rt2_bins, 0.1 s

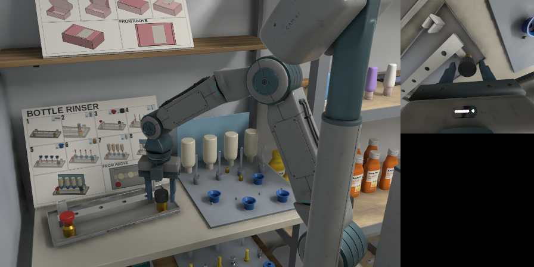R 460 272 53, 0 -1 -100, -47 -88 0, 56. Base. Camera -456 497 633, 87 -33 -38, -35 -94 0

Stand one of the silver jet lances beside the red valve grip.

0 128 128 137 128 128 128 126 128 128 128
